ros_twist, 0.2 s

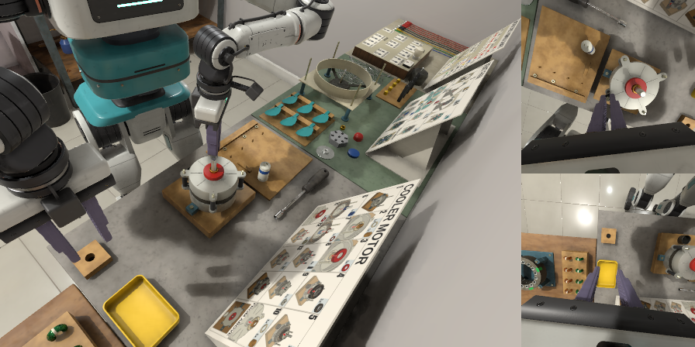R 521 -287 200, 0 0 -100, -13 99 0, 39. L 388 31 123, 0 0 -100, 67 -74 -1, 9. Base. Camera 816 -254 654, -43 48 -76, 62 77 13

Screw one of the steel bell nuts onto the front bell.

right_twist: {linear: {x: 0.000, y: 0.000, z: 0.000}, angular: {x: 0.00, y: 0.00, z: 0.00}}
right_gripper: {position: 0.039}
left_twist: {linear: {x: 0.000, y: 0.000, z: 0.000}, angular: {x: -0.02, y: 0.00, z: -2.19}}
left_gripper: {position: 0.000}
cmd_vel: {linear: {x: 0.000, y: 0.000}, angular: {z: 0.00}}
